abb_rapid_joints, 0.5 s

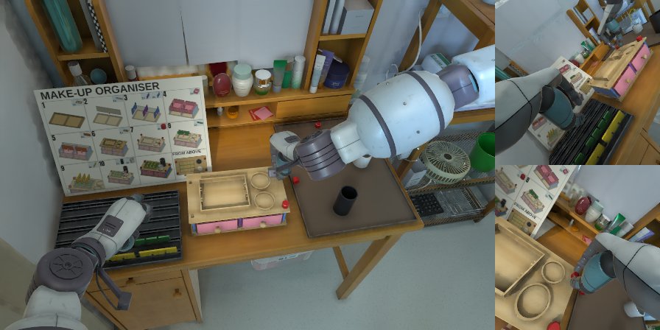R joints 93 11 -115 91 36 -72 110, 699 120 853, 7 0 -100, 99 -15 7, 4, tips 22 40 153, 24 73 155, 9 56 78. L joints 21 72 -28 91 128 -26 -79, 647 506 892, 40 -13 -91, -66 65 -38, 20, tips 21 -38 153, 29 -78 155, 5 -78 154. Torso joints 545. Base. Camera 223 442 1605, 55 -26 -79, -39 -92 4
T_ROB_R: MoveAbsJ [92.9,11.2,-114.8,90.9,35.6,-71.7,110.3], vmax, fine, tool0;
T_ROB_R: g_MoveTo 4.0;
T_ROB_R: Set_thumb [22.5,40.1,153.4];
T_ROB_R: Set_index [24.0,73.0,154.9];
T_ROB_R: Set_middle [8.9,55.9,78.3];
T_ROB_L: MoveAbsJ [20.5,71.8,-27.6,90.8,127.9,-25.7,-78.8], vmax, fine, tool0;
T_ROB_L: g_MoveTo 20.1;
T_ROB_L: Set_thumb [21.1,-37.6,153.1];
T_ROB_L: Set_index [29.3,-77.9,154.8];
T_ROB_L: Set_middle [5.4,-78.2,154.2];
Set_torso [545.1];
Set_base [0.0,0.0,0.0];

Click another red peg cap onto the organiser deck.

T_ROB_R: MoveAbsJ [92.8,10.9,-115.3,90.4,35.5,-71.2,110.6], vmax, fine, tool0;
T_ROB_R: g_MoveTo 0.0;
T_ROB_R: Set_thumb [23.5,53.1,150.4];
T_ROB_R: Set_index [26.0,61.0,150.9];
T_ROB_R: Set_middle [8.9,56.0,78.2];
T_ROB_L: MoveAbsJ [20.7,71.6,-27.7,90.6,127.8,-25.9,-78.8], vmax, fine, tool0;
T_ROB_L: g_MoveTo 20.3;
T_ROB_L: Set_thumb [21.1,-37.0,153.1];
T_ROB_L: Set_index [29.3,-78.8,154.8];
Set_base [0.0,0.1,0.0];
